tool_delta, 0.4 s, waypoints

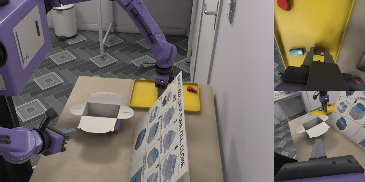R -203 696 724, 46 50 73, 85 0 -53, 0. L 106 808 1066, 0 100 0, -23 0 -97, 35. Base. Camera 837, 0 59 81, 100 0 0

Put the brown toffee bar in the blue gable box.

R500500500500500500501 L479523420500500498497
